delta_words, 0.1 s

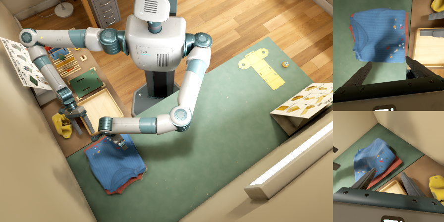R -478 1326 365, 32 69 -65, -88 47 6, 94. L -265 1241 300, 0 100 0, -66 0 75, 126. Base. Camera 1452, 1 94 35, 100 -1 0

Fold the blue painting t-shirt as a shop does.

R left 8 up 2 near 13 tipaway 2 cw 5 tipright 9 close 6 B500500500
